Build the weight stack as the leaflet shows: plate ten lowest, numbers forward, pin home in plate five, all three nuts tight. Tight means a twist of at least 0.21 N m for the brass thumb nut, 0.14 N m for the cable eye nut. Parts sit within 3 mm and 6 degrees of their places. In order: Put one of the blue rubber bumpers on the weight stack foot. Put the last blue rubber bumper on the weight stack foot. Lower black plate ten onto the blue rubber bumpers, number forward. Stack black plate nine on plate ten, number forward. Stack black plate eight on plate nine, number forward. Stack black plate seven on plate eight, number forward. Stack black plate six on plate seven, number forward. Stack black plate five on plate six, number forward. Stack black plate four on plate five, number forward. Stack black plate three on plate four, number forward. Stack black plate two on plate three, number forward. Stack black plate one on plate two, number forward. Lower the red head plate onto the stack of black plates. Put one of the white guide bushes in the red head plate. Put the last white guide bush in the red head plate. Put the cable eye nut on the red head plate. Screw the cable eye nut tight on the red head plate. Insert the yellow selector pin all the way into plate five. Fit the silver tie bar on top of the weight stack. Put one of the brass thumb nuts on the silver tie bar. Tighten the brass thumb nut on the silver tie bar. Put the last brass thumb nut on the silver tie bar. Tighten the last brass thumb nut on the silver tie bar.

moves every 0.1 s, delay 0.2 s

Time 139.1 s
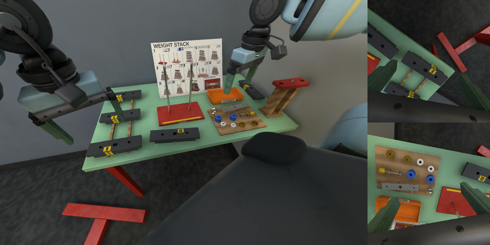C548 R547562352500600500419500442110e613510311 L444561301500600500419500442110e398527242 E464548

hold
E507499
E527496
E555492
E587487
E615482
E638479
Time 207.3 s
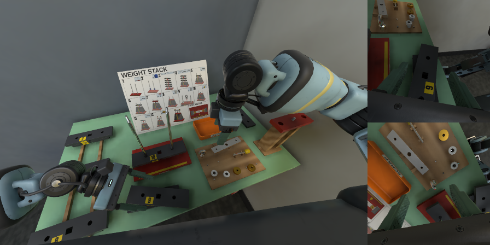C548 R528586315500600500493500400074e602547299 L471610274585553494493500400074e360564238 E493549

L506521500
L504517500
L502510500
hold
hold
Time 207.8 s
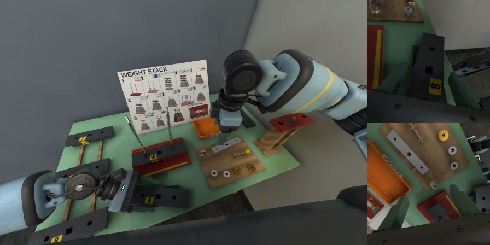C549 R528586315500600500493500400074e602547299 L474623274585553494493500400074e364570241 E493549

L500500500500500501460
L500500500500500500460
L500499500500500500460
L500500501500500500460
L500498501500500500490
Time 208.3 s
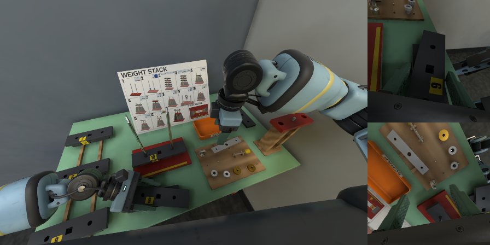C549 R528586315500600500493500400074e602547299 L475623274585553494493500400057e364571241 E493549

L499491501500500500490
L499482502500500500490
L500470505500498500500
L500461506500497499500
L500459509500497498500e495482501
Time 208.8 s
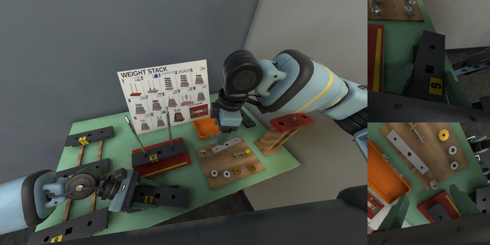C549 R528586315500600500493500400074e602547299 L474621275584554494493500400056e363569241 E493549

L500463510500496498500e497483502
L499472509
L500480505500498499500
L500489502
L500494501
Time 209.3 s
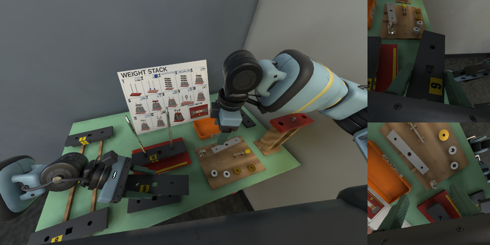C549 R528586315500600500493500400074e602547299 L474603279584554499499500400056e361561242 E493549

hold
L500498500500500498500
hold
hold
hold
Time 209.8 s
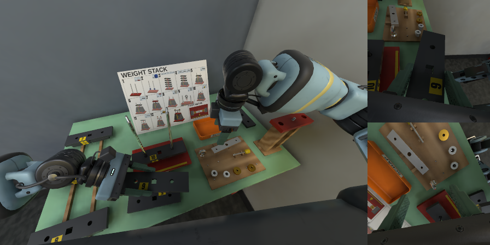C549 R528586315500600500493500400074e602547299 L474601280584554500500500400056e361560242 E493549

hold
L500497499
L501496499
L501497499500500498500
hold
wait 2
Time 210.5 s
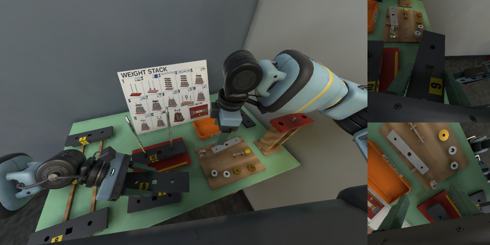C549 R528586315500600500493500400074e602547299 L474601280585553500500500400056e361560242 E493549

L500487503500498499500
L500475506500497499500
L500462510501495499500
L500455513501493499500
L500451515500493499500
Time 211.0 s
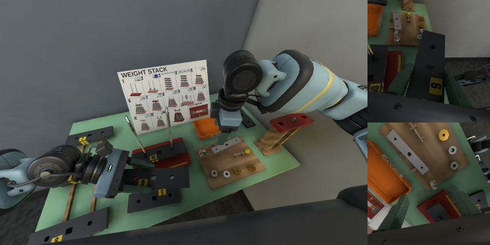C549 R528586315500600500493500400074e602547299 L474594282585553503503499400056e361558242 E493549

L499451516500493499500e500477506
L499450518500493499500
L499450519500492498500
L499451522501492498500
L498454526501493499500
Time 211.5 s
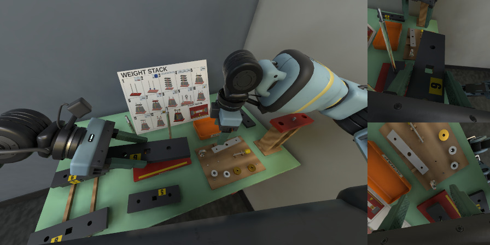C549 R528586315500600500493500400074e602547299 L474569290583554514517500401056e360547245 E493549

L496463533500494499500
L495475537500495498500
L496490534501496499500e508496513
L498502526501497499500e507498510
L499509514
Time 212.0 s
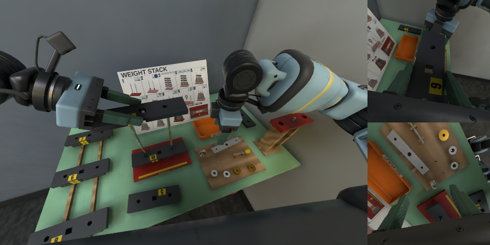C549 R528586315500600500493500400074e602547299 L472551307581554524529499404056e364540253 E493549

L499512504
L498512498
L497511497
L498505498
hold
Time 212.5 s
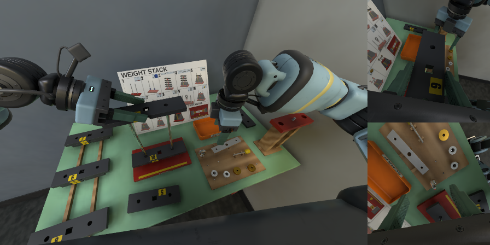C549 R528586315500600500493500400074e602547299 L471557312580554525530500405056e365542255 E493549

L500497499
hold
L500497499501500499500
L500498500
hold
L500501500
L500504499
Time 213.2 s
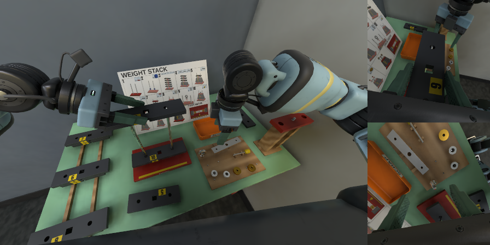C549 R528586315500600500493500400074e602547299 L471559312580554526530500405056e365543254 E493549

L500505499
L499504499
L499503499
hold
hold
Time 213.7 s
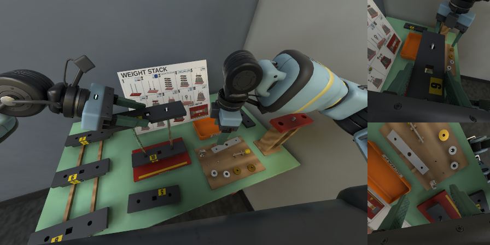C549 R528586315500600500493500400074e602547299 L471562313581553526530500405056e365544254 E493549

hold
L498508499
L498521500
L498535500
L498542500
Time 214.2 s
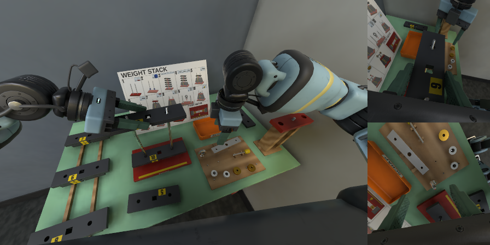C549 R528586315500600500493500400074e602547299 L471565313581553526530500405056e365545254 E493549

L498547500e501517497
L498548500
R500500500 L498548501
L498547501
L498541501
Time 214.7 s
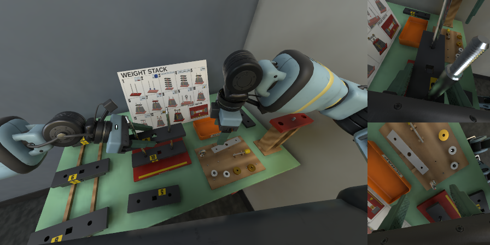C549 R528586315500600500493500400074e602547299 L471590313581553526530500405056e365555253 E493549

L497535501
L497525501
L497517500e503505501
L497511500
L498509500
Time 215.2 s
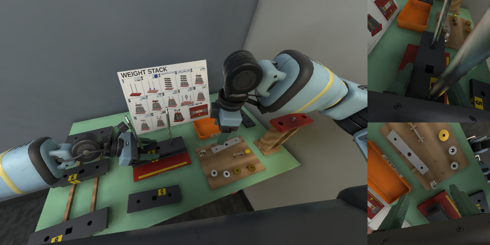C549 R528586315500600500493500400074e602547299 L471610313581553526531500405056e367565252 E493549

L498505500
L498502500500500501518
hold
hold
hold
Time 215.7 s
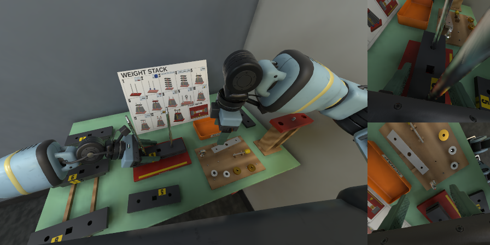C549 R528586315500600500493500400074e602547299 L471613313580553527531501405070e368566252 E493549

hold
hold
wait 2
L490494496
L479486491
L469480485
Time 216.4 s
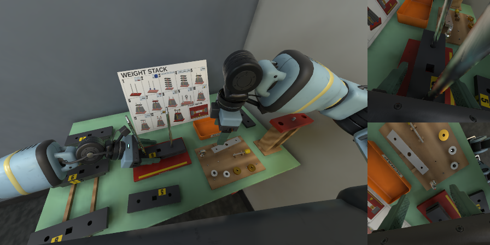C549 R528586315500600500493500400074e602547299 L470614313580554526531500405074e368566252 E493549

L463478478
L462481470
L464485464
L466490461
L467494459
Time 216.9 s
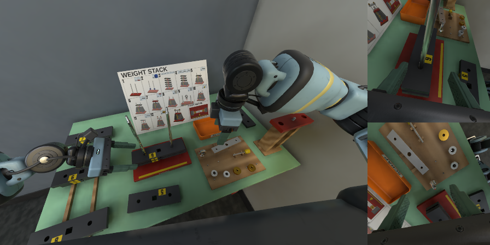C549 R528586315500600500493500400074e602547299 L454604303580554526531500405074e358558234 E493549

L467496458
L465498458500501499500
L464499458
L464500457e508469450
L465500456
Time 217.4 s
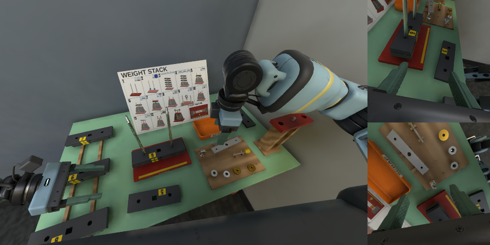C549 R528586315500600500493500400074e602547299 L433601279580553526531500405074e353543205 E493549

L464500456
L465503459
L469506464500500500500
L477512474
L486515484
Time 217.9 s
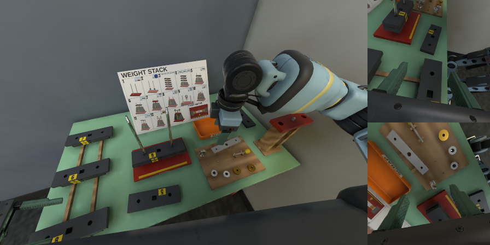C548 R528587315500600500493500400074e602547299 L414601256580553526531501405074e360528181 E493549

L494511493
hold
hold
hold
hold
hold
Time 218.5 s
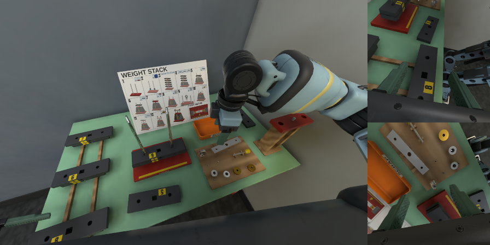C549 R528587315500600500493500400074e602547299 L409606250581553526531501405074e362526176 E493549

L499500501
hold
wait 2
L503512502
L506523503
L506527503
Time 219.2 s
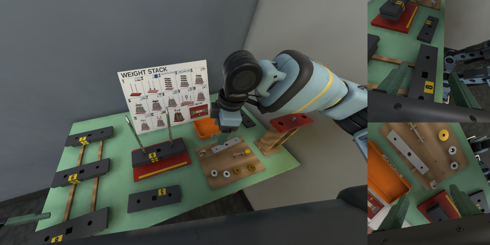C549 R528587315500600500493500400074e602547299 L409606250581553526531501405074e362527177 E493549

L505526503
L505521502
L504516501
L502509500
hold
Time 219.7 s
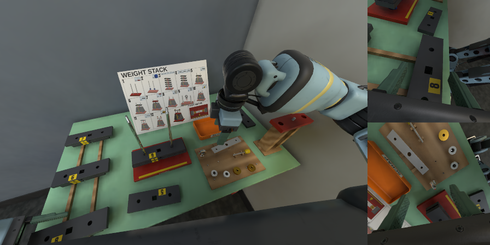C549 R528587315500600500493500400074e602547299 L412618251581553526531500405074e358533185 E493549

hold
L500499500500500500460
L500500500500500500460
L500500500500500500460
L500500500500500500490
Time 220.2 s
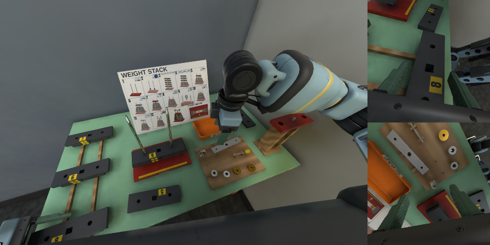C549 R528587315500600500493500400074e602547299 L412621251581553526531501405066e357534186 E493549

L500499500500500500490
L501491501500500500490
L503481503
L509468508e505491489
L512460512e506492489
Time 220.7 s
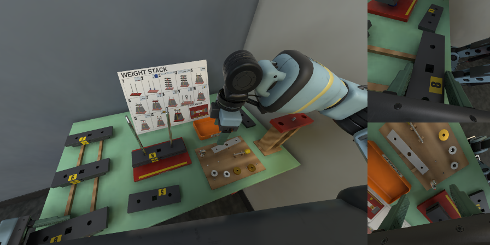C549 R528587315500600500493500400074e602547299 L412619252580554526531500405056e358534186 E493549

L514460515e505495493
L515466515
L512474512
L508481508
L504489504
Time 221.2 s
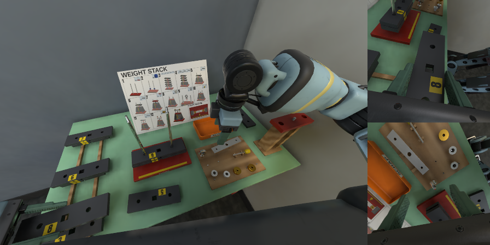C549 R528586315500600500493500400074e602547299 L419601259580554526531500405056e359529181 E493549

hold
hold
L505489505
L511479510
L517470516500500498500
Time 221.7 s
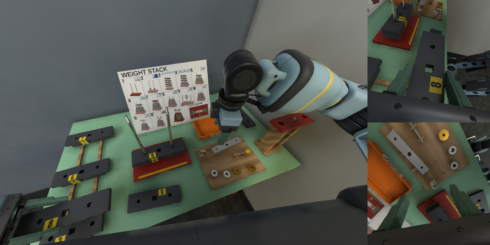C549 R528586315500600500493500400074e602547299 L421597260580554526531500405056e360529182 E493549

L520464521
L522459524
L523457524
L524458525
L525460526
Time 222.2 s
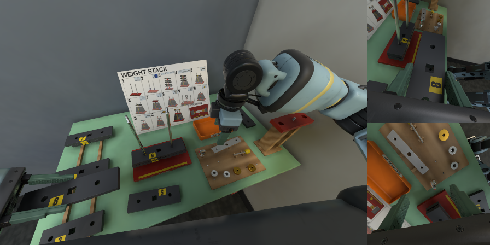C549 R528586315500600500493500400074e602547299 L431580271580554526531500405056e357530187 E493549

L526461528
L527462530
L529465532
L530469533501500498500e506524567
L531474534e512516566
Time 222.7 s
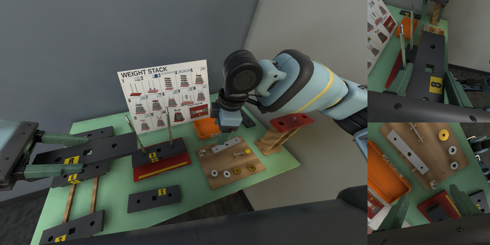C549 R528586315500600500493500400074e602547299 L445560286580554526531500405056e353541209 E493549

L533480535e517509563
L535489535
L535495534
L529500529
L520504521
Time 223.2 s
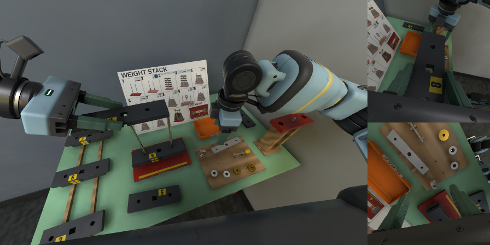C549 R528587315500600500493500400074e602547299 L463552304580554526530500405056e360550244 E493549

L509508512
L502511504
L498512500
L496511498
L497505499
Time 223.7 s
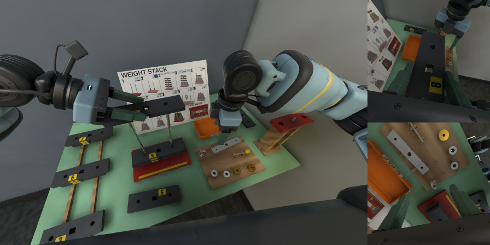C549 R528587315500600500493500400074e602547299 L471556313581553526530500405056e368553257 E493549

L499500499
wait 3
L500497499
L502498500
L502500499
L500502499
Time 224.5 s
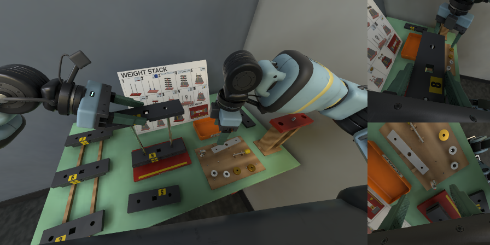C549 R528587315500600500493500400074e602547299 L470559312581553526531500405056e367555255 E493549

L499504499
L499504499
hold
hold
hold
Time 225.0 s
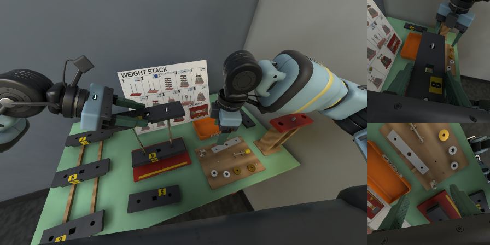C549 R528587315500600500493500400074e602547299 L471561312581553526530500405056e367556255 E493549

L499507499
L499519499
L499532499
L498540499e498514490
L498545499e499515490
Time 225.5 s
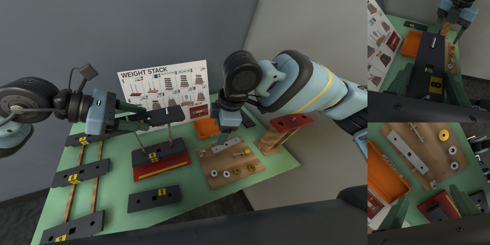C549 R528587315500600500493500400074e602547299 L471565312581553526531500405056e367559254 E493549

L498545500e501518491
L498544499e502517492
L499543498e503516493
L499538498
L499530499
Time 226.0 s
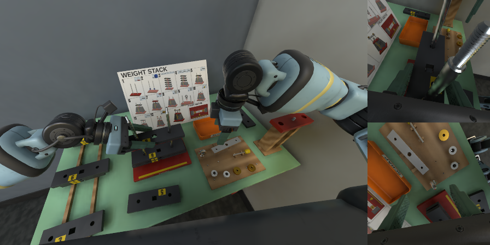C549 R528586315500600500493500400074e602547299 L471591313581553526530500405056e367568249 E493549

L499521499
L500514498
L500510498
L500508498
hold
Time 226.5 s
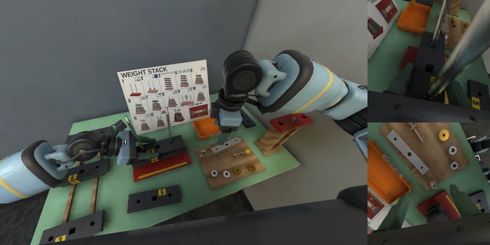C549 R528587315500600500493500400074e602547299 L471606312581553526531500405056e368574247 E493549

L500501499500501500518
hold
hold
hold
L500501500
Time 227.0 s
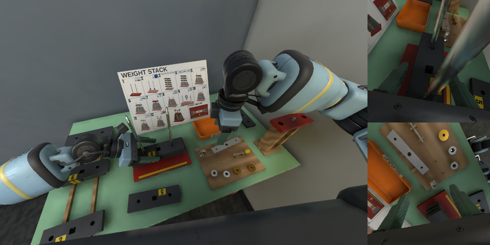C549 R528587315500600500493500400074e602547299 L471610312581553526530501405074e369576247 E493549

hold
hold
L491494497
L480488495
L468484495
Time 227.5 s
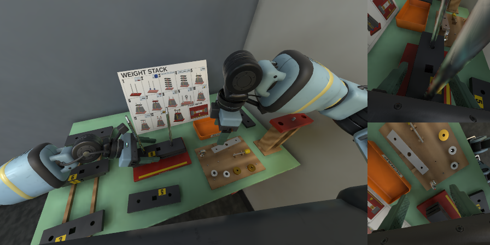C549 R528587315500600500493500400074e602547299 L471610312581553525530500404074e369576247 E493549

L460484496
L454488503
L451493510
L450496515
L450498517
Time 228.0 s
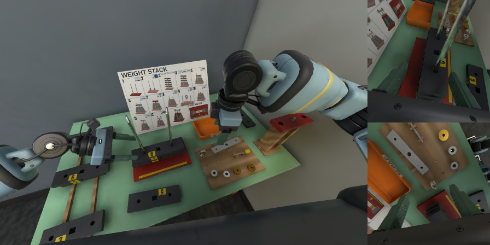C548 R528587315500600500493500400074e602547299 L450602312581553526530500405074e361568236 E493549

L451499518e497493497
L452499518
L453499518500499500500
L453500517
L453499518
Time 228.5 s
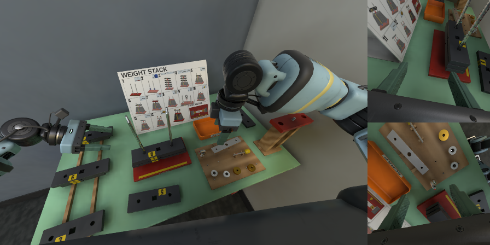C549 R528587315500600500493500400074e602547299 L423601321581553525530500405074e359564233 E493549

L452498518
L452499517
L453500517
L454502517
L458505515
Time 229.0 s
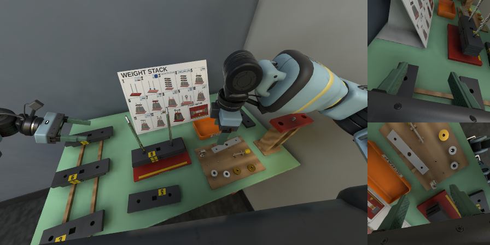C549 R528586315500600500493500400074e602547299 L397600330581553526530500405074e361565238 E493549

L470511510
L484515506
L494511502
hold
L499500500
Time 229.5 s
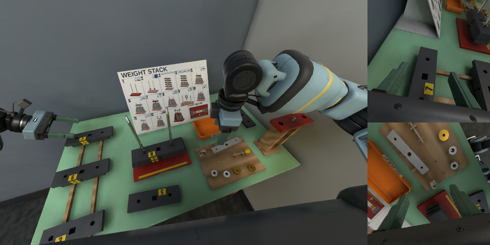C549 R528586315500600500493500400074e602547299 L381605336581552526530500405074e367566251 E493549

hold
hold
L504511501
L508522502
L509527502
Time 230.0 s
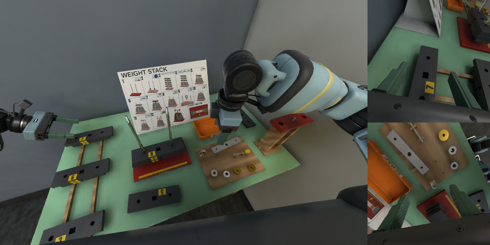C549 R528586315500600500493500400074e602547299 L381606336581553526530500405074e368567252 E493549

L507526503
L506522502
L504516501
L501509500
hold
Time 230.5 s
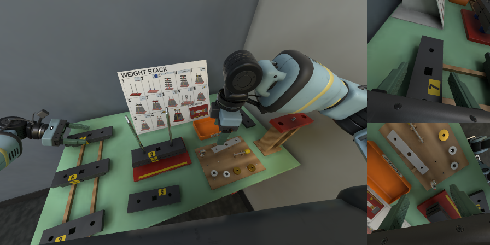C549 R528586315500600500493500400074e602547299 L385619337581553526530500405074e371572254 E493549

hold
L500500500500499500460
L500500500500499500460
L500500500500500500460
L501499500500501500460
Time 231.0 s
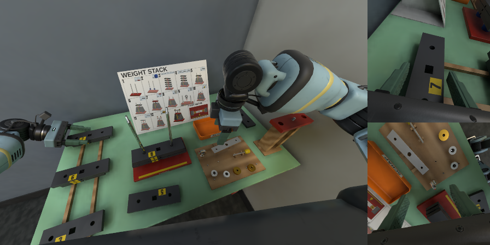C549 R528586315500600500493500400074e602547299 L385620337581553527531500405061e372573254 E493549

L501498500500501500490
L502491499500500500490
L504481499500500500490
L509467498
L515458495e483484481
L519459492e483484480
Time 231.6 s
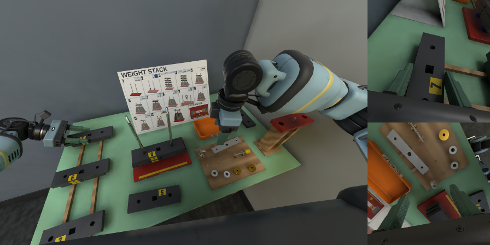C549 R528586315500600500493500400074e602547299 L386618336580554526531500405056e370572252 E493549

L519463492
L517473494
L512480496
L506489498
hold
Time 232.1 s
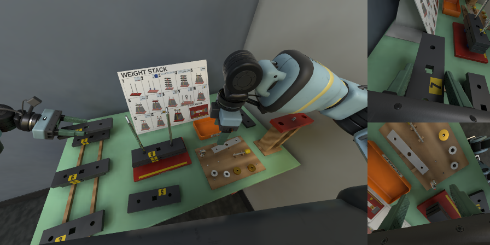C549 R528586315500600500493500400074e602547299 L394601334580554526531500405056e363565243 E493549

hold
L508488498
L518477496
L526467493
L530462492
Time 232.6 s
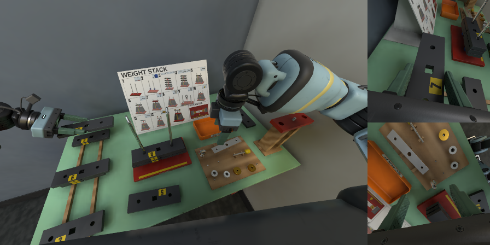C549 R528586315500600500493500400074e602547299 L398597333580554526531500405056e362564241 E493549

L533459492
L534458491
L535458489
L535459488
L536461488e499488503
